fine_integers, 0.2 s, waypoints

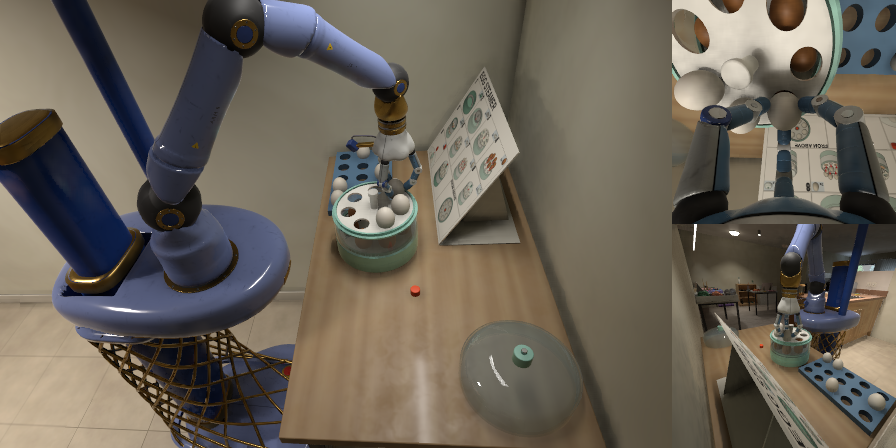R 456 256 159, 0 -2 -100, 44 90 -1, 36, tips 0 -26 146, 23 13 146, -22 13 146. Base. Camera 518 -543 780, -20 72 -67, 98 15 -13
45591,25590,15877,7055,30553,-258,3641,0,-2622,14644,2315,1330,14646,-2218,1296,14646,0,0,0

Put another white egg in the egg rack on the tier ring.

45598,25604,15651,7050,30552,-258,2116,0,-2203,14508,1720,1015,14445,-1684,1075,14446,11,-22,0
